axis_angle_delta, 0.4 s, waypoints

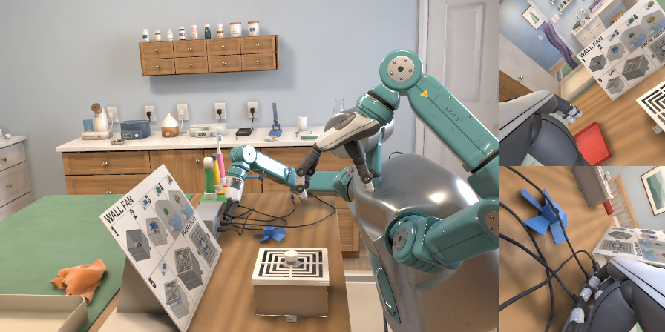R 589 -300 30, 34 -3 -94, 11 99 1, 6, tips 18 32 107, 18 60 109, 6 45 63. L 376 377 325, 0 0 -100, -100 0 0, 96, tips 15 12 123, 21 -106 124, 4 -106 125. Base. Camera 544 1182 580, -2 -97 -25, -100 4 -5

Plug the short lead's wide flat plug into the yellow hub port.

right position: -0.1 0.0 0.0; rotation: -0.37 0.27 0.89 0.1; gripper: 1.2; thumb: 0.1 -0.4 0.1; index: 0.0 0.5 0.0; middle: 0.0 0.0 0.0
left position: 0.0 0.0 0.0; rotation: 0.53 0.79 0.30 0.3
